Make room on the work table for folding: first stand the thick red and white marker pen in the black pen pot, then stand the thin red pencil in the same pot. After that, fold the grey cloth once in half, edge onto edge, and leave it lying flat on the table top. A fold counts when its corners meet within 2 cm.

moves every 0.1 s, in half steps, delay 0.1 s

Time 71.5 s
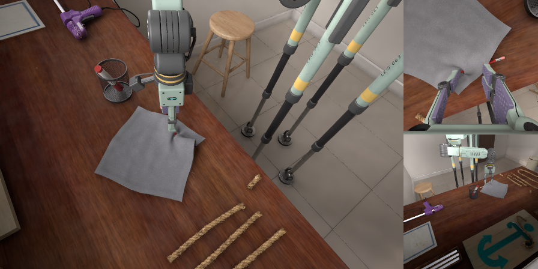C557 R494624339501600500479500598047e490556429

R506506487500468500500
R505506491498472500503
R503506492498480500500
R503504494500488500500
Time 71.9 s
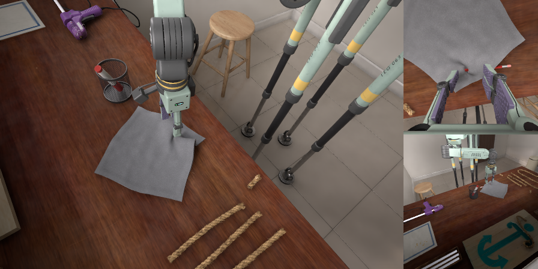C557 R495625337501600500460501592050e490558427

R503502496500494500500
R500500500
hold
hold
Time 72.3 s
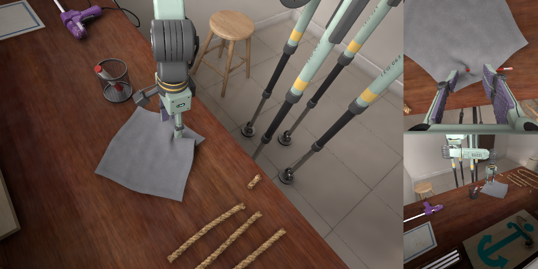C557 R495625337501600500457501590050e489558427

R502504498500498500500
R504508499
R504512499500496502500
R506514499
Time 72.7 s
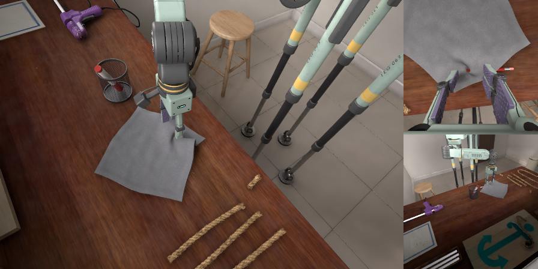C557 R496627336500600500456501590050e489558426

R507516497502496500500
R505516497
R504514499500498500500
R504510499
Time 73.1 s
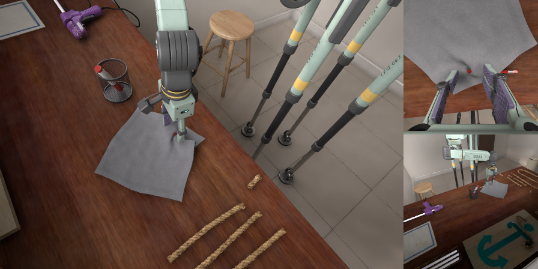C557 R497630336500600500454500589050e489560425

R502504498500498500500
R502502498500498500500
hold
R500500500
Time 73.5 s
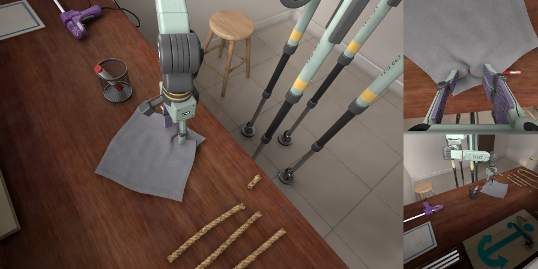C557 R497631336500600500453500588050e489560425

hold
R500502500
R500506500
R500508500
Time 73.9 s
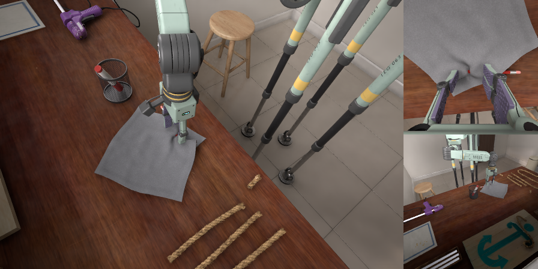C557 R497631336500600500453500588050e489560425

R500510500
R500510500
hold
hold
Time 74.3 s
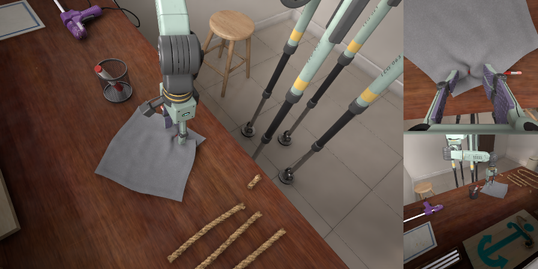C557 R497632336500600500453500588050e489561425

hold
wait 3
R500510502
hold
hold
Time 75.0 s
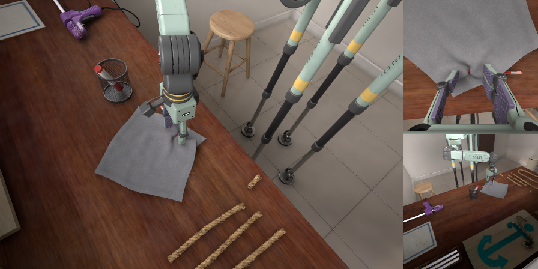C557 R497632336500600500453500588050e489561425

hold
R500510502500500500503
hold
R497510504502500500506
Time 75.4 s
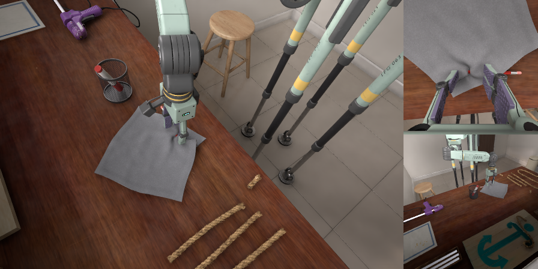C557 R497632336500600499453501588053e489561425

R497510504
R497510504500500500505
R497510506
R497510506502500500504
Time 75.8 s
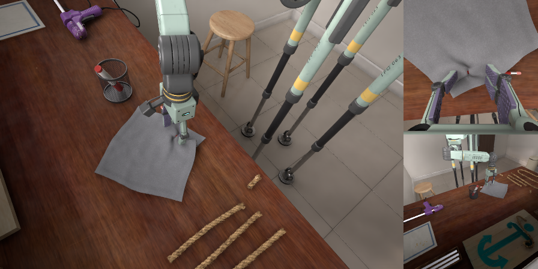C557 R497632336500600499453501588061e489561426

R497510506
R497510504500500498504
R497510506
R497510506502500500504
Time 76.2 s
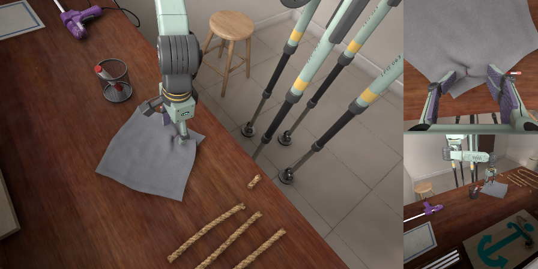C557 R497633336500600499453501588069e489561426

R497510506
R497508506502500500503
R497510506
R497510506
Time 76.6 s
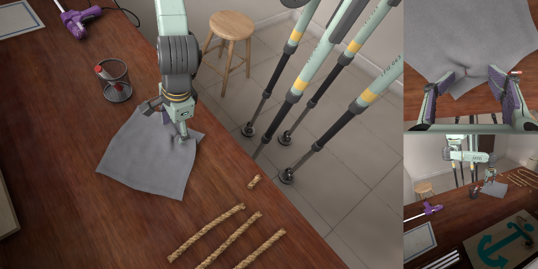C557 R497633337500600500453500588075e489561426

hold
R497510504
R497512504
hold
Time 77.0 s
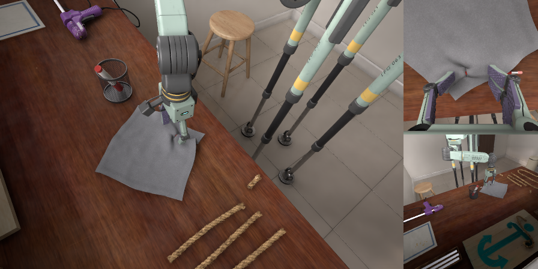C557 R497633337500600500453500588075e489561427

hold
R497512504500500500505
hold
R497510506502500500504
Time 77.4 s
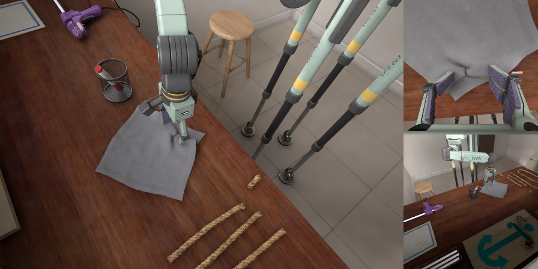C557 R497634337500600499452501588081e489562427

R497508506
R497510506502502500503
hold
R497508504500500500500
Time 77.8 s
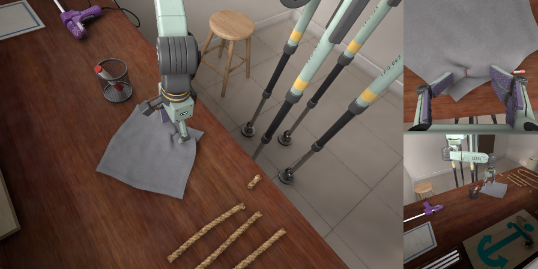C557 R496634338500600500453500588086e489562427

R497510504
R497510506500500500506
R497510506
R497508504
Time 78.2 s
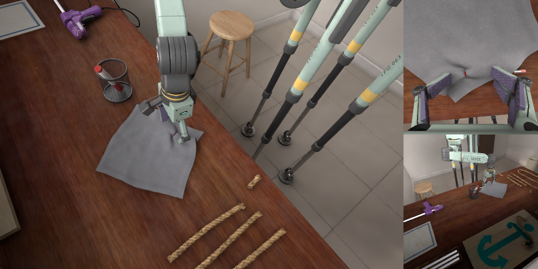C557 R496635339500600499453500588094e489562428

R500508502
R500510502
R498510502502500500497
hold
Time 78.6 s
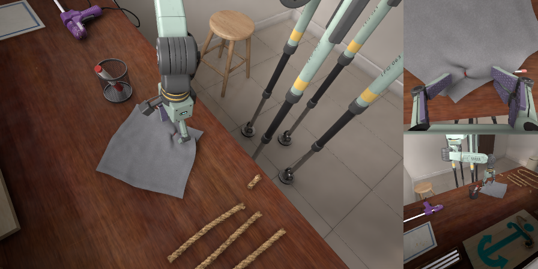C557 R496635339500600500453500588093e489562428

hold
hold
hold
hold
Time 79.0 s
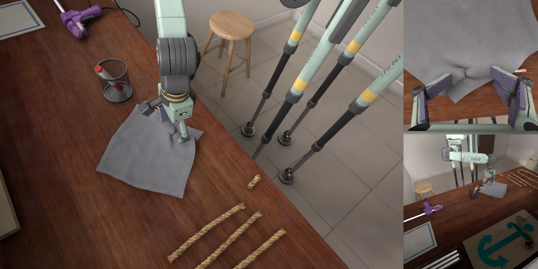C557 R496635339499600500453500588093e489562428

R500502500
R500504502
hold
R500504502
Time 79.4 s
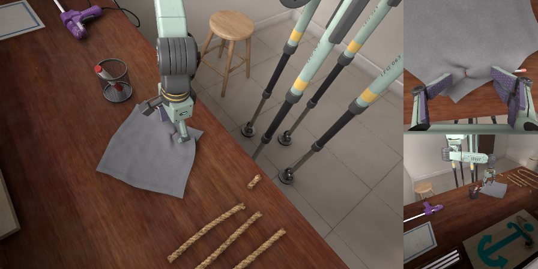C557 R496635339499600500453500588092e489562428

R500502502
R500500502
R498496502
R498490500
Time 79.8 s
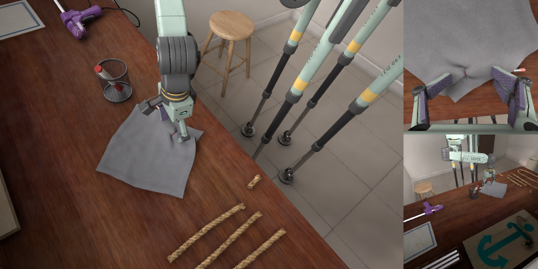C557 R496634339500600500453500588093e489562428

R500484500
R500482500
R500486500500494500500
R500490500500488500500
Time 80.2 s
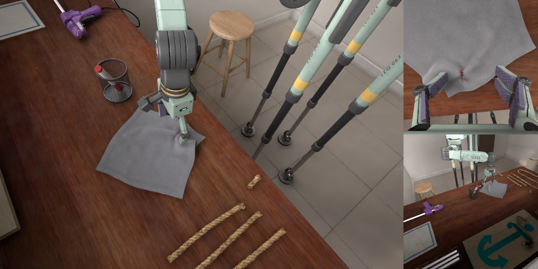C557 R496631339500600500451500587097e489560428

R500490500500482500500
R500502500500504500500
hold
hold
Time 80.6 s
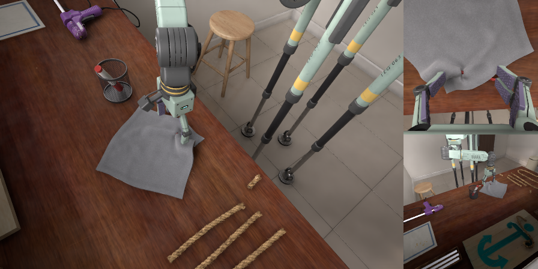C557 R496631339500600500450500587098e489560428

hold
hold
hold
hold
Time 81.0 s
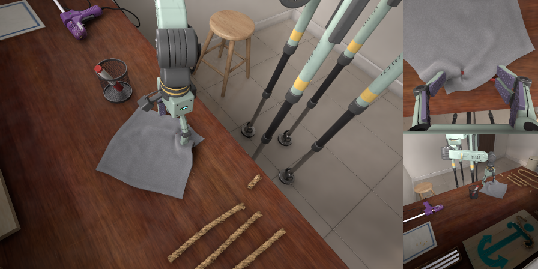C557 R496631339500600500450500587098e489560428

hold
R500494500500494500500
R500488500500488500503
R500480500500482500500
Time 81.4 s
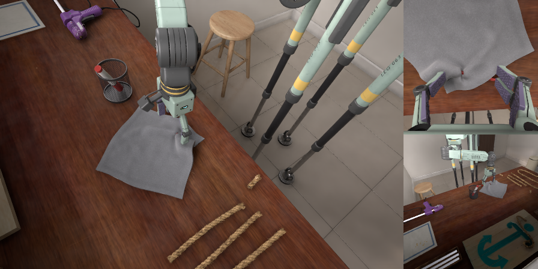C557 R496629339500600500446500584099e489559429

R500476500500476500495
R500482500500470500500
R500488500500466500500
R500496500500466500500
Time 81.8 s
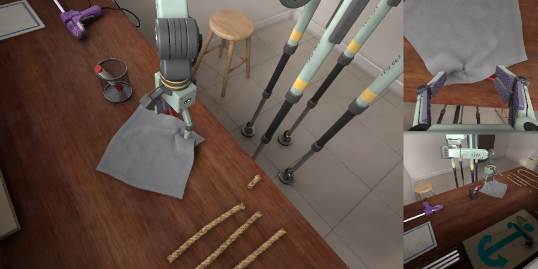C557 R496625339500600500429500571094e489558429

R500500500500466500500
R500500500500464500500
R500500502500464500497
R500500502500466500500
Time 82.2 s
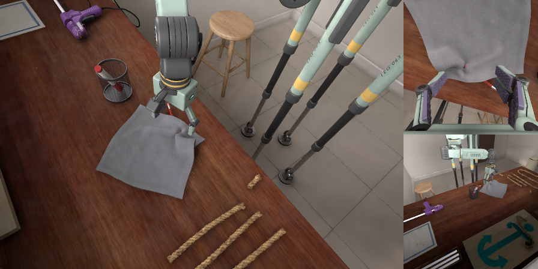C557 R496625339500600500413500549093e489560429

R500500502500466500500
R500500500500464500500
R500500500500464500500
R500500502500464500500
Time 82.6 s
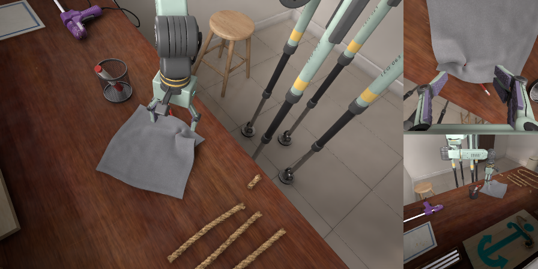C557 R496625339500600499403500525091e489561430

R500500502500464500500
R500500500500466500503
R500500500500466500496
R500500502500466500500
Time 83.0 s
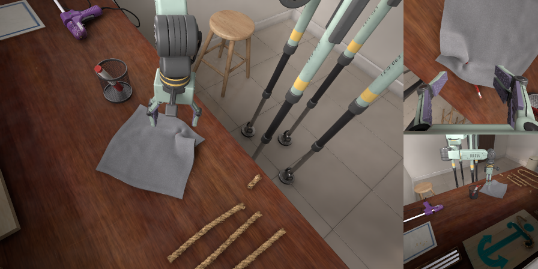C557 R496625339500600499400500498093e488562430

R502500502500466500500
R502500502500464500500
R500500502500464500500
R500500502500464500500
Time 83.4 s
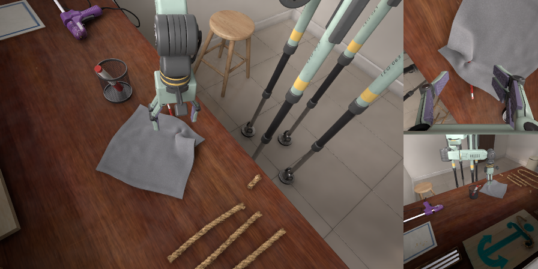C557 R496625340500600499404500471087e488563431

R500500500502466500500
R500502500502466500503
R500502502500466500500
R500500502500466500500
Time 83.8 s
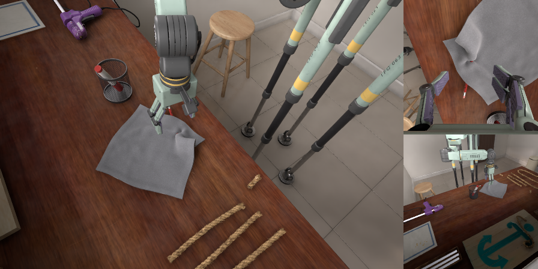C557 R496626340500600500415500447090e488564431

R502500502500466500494
R502500500500464500500
R500500502500464500493
R500500500500464500500
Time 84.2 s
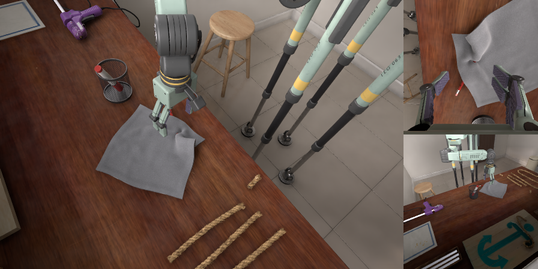C557 R496625340500600500433500426083e488565431

R500500500500466500500
R500500502500466500500
R498500502500466500500
R500500502500464500500
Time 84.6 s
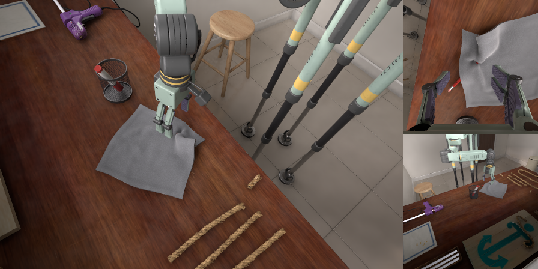C557 R496625341500600500455500411083e488566431

R500500500500464500503
R500500502500464500503
R500500502500466500503
R500500502500466500495
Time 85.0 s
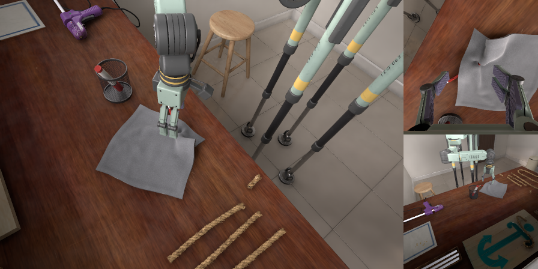C557 R496625341500600500480500402087e488566431

R500500500500466500494
R500500500502466500500
R500500500502466500500
R500500502500468500500
